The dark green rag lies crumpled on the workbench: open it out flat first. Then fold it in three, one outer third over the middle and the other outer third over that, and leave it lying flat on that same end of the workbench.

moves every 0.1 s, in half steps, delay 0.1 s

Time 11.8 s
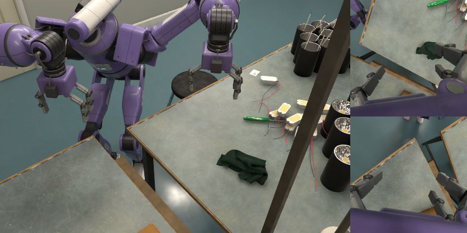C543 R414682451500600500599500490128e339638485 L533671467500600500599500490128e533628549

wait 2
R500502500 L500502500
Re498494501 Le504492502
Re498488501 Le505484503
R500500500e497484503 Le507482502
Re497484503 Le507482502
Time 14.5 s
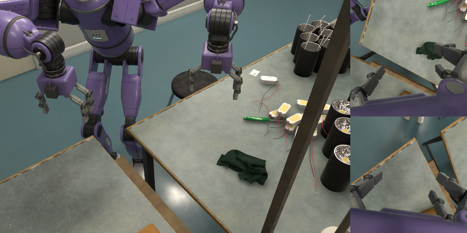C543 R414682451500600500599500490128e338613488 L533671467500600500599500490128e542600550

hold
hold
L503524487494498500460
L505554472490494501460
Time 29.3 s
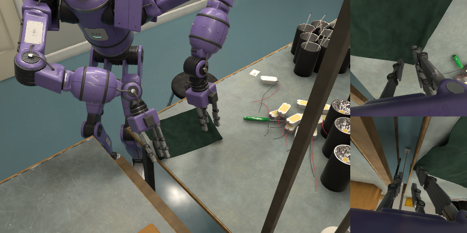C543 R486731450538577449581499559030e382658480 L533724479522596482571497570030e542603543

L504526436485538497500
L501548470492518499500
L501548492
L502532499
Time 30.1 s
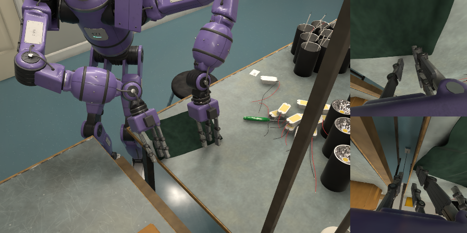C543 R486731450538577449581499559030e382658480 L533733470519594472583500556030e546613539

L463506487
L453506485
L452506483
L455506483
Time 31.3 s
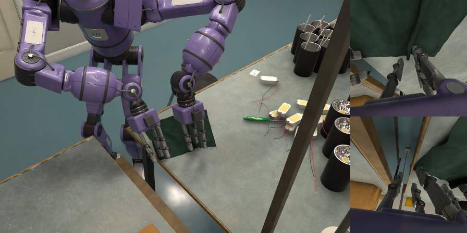C543 R486731450538577449581499559030e382658480 L521728465519594472583500556030e547618536

L583486496500500500500
L573518496
L543536498
L517538499
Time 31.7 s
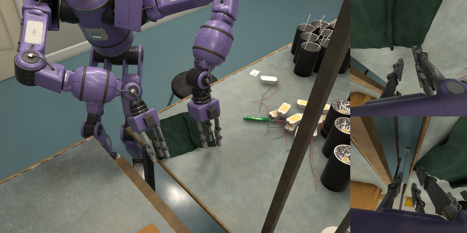C543 R486731450538577449581499559030e382658480 L534730464519594472583500556030e546613538

L506528500
L500516500
hold
hold
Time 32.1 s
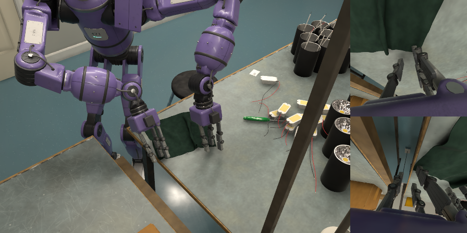C543 R486731450538577449581499559030e382658480 L535733464519594472583500556030e547616537

hold
R500508497501498502500 L517506499498494501500
R503508495 L535506502498488501500
R508508488500496503500 L552506503499484498500
R515508480498494501500 L565504506499478498500
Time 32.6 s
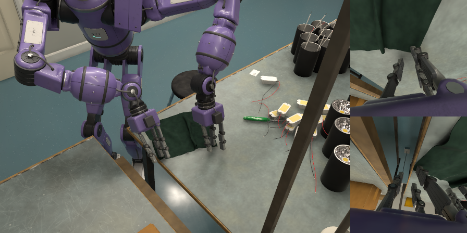C543 R486731450538578450580499560030e383657480 L540733465520594473579500561029e547615538

R521508475498494501500 L565504508500476500500
R528508471498494501500 L557504509500476500500
R537506463498490501500 L553502510500476500500
R546506459500486500500 L550502513499476498500
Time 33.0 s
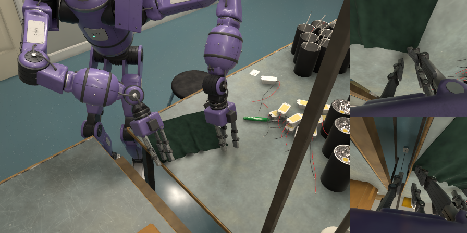C543 R491731445540578452577500564029e388658481 L553733467525594477567500574028e546614538

R555506459499484498500e546500511 L546502514499478498500
R555504466497484500500 L541502515500480500500e501498507
R548504476497488500500 L533502514500486500500e502502506
R534504485499492498500 L523502509500492500500
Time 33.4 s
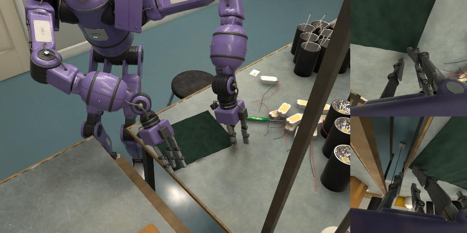C543 R503731437545578457569500573028e398658484 L563733470528594481554501584028e546613539

R519502492 L512502505502496499500
hold
L500500500499500498500
hold
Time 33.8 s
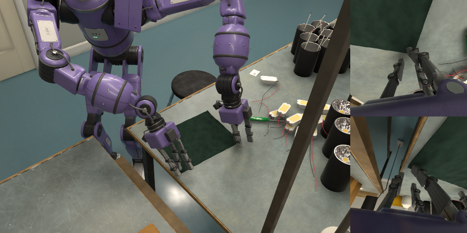C543 R506731436547578458567500574027e400658485 L565733472529594482552500586027e546613539

hold
hold
hold
L502504499
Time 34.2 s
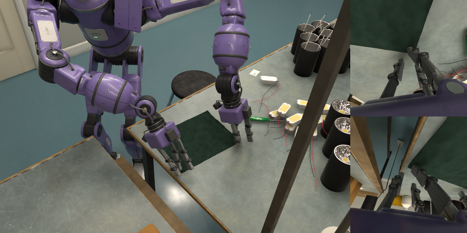C543 R506731436547578458567500574028e400658485 L565733472529594482552500586028e546613539

hold
hold
R504480502 L497484497500500500506
R503458503 L493468501501502502500
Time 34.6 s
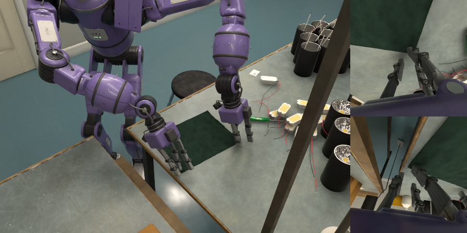C543 R506731436547578458567500574028e400657484 L565733472529594482552500586028e546612540

R484440506501504502500 L478466524505512509500
R461436509505508503500e465448483 L461478553510522515500
R435450516508512506500e445448481 L454492570514528520500
R415472520511516507500e432460481 L451502575516532523500
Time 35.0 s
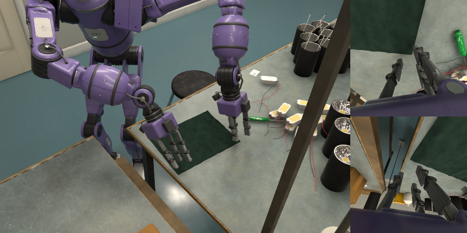C543 R501718438544579458570499571030e392647481 L558727479520597484561500579036e542602544

R405482520514520507500e425466485 L449508577518534524500
R403480521514520507500 L450506574516532523500
R404480523513520510500 L459506560513524518500
R403480521513520510500e432468497 L472504542509518514500
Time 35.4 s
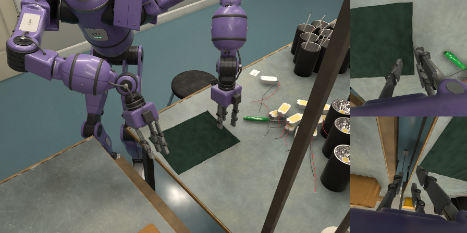C543 R480713442534585459580497560030e376641478 L548728495501600493578504562036e541599550

R403480521514518507500e432468500 L487502522
R401482523515518508500e430468504 L495502507503502503500
R401482523513520510500
R404482523513520510500
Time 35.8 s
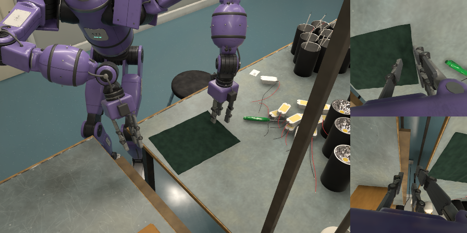C543 R458709447524590463588497548030e360634478 L545729499496600496581506558036e541599551

R404480523515520508500
R404480523514520507500e433470517
R404480523512520508500 L500498500
R409480522513518510500
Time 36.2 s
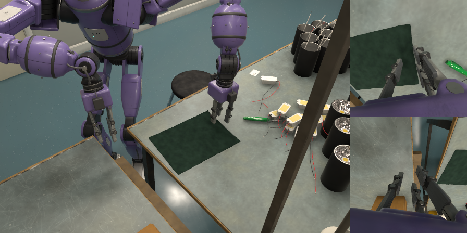C543 R437704452514594469594498534030e345628482 L545729499495600497581506558036e542599551

R426486518511514507500
R447490511508510504500
R471496506505506503500
hold
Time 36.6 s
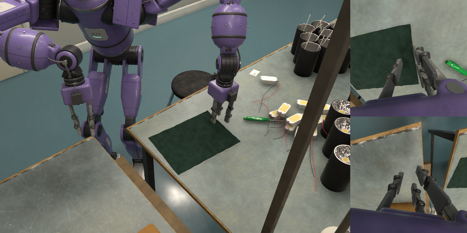C543 R422701455508596474597499525030e336627485 L545729499496600497581506558036e542599551

hold
hold
hold
hold
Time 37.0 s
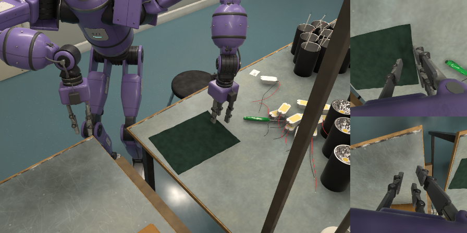C543 R422701455507597475597500525030e336626485 L545729499496600497581506558036e541599551

hold
L501500502
hold
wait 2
L500518500500504500500
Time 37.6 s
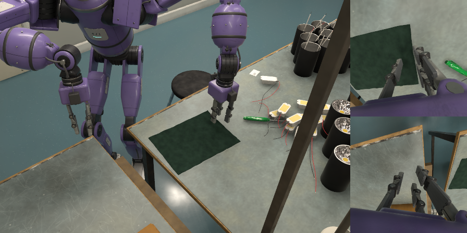C543 R422701455507597475597500525030e336626485 L545729500496600497581506558036e541599551

L501538502500506500500
L501538502500504500500
L501526502
L498514501
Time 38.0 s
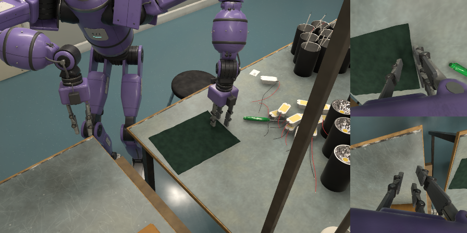C543 R422701455507597475597500525030e336626485 L545735500495600497583506555036e544603548

hold
hold
hold
L498506501500500500470
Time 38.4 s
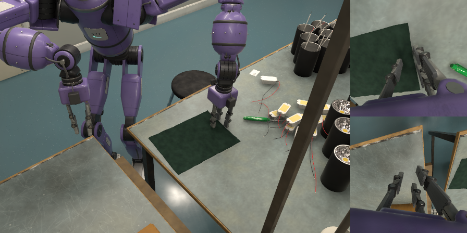C543 R422701455507597475597500525030e336626485 L545735500496600497583505555036e544603547

hold
hold
L497506500
hold
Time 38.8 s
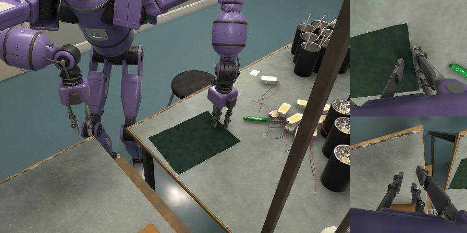C543 R422701455507597475597500525030e336627485 L545736500496600497583505555009e544604547

hold
hold
hold
hold
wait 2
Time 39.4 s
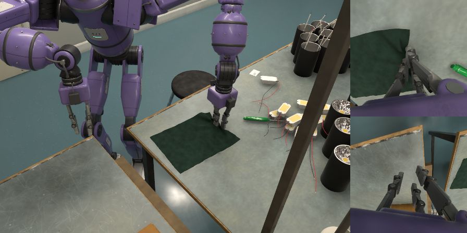C543 R422701455507597475597500525030e336626485 L545736500496600497583505555003e544604547

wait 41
L492492494503502495500
L483482489507502489500
L481480490508500488500
L484482490506498492500
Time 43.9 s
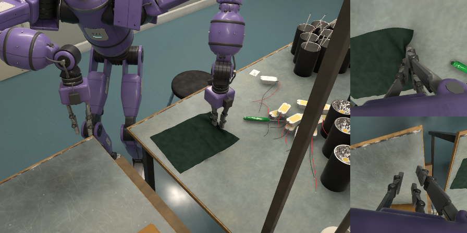C543 R422701455507597475597500525030e336626485 L542733498502600501584498555003e543602546

L494490492503500495500
hold
hold
L498500501
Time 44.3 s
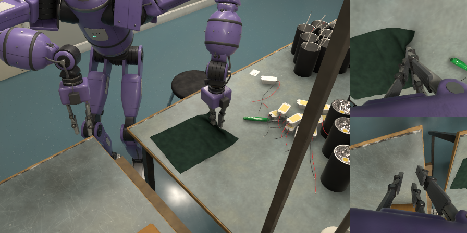C543 R422701455507597475597500525030e336626485 L541732497505600503584495555002e543602545

hold
L492494496503500497500
L473484483510500487500
L456476472515500477500
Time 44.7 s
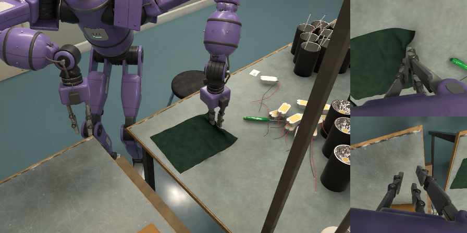C543 R422701455507597475597500525030e336626485 L538730496509599506583489554003e543603544

L448472466520500470500
L442474460521500469500
L436486455518500469500
L432500453517500470500
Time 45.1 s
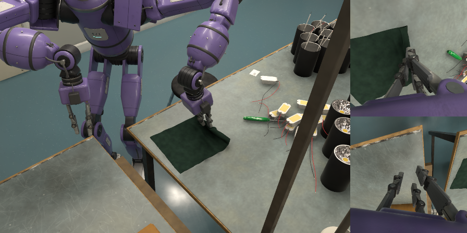C543 R422701455507597475597500525030e336626485 L526725487530593520578464551003e548624534

Re500498500 L432518453515500477500e490660414
L437532459508500485500
L450538469504500492500
L467534483502500496500
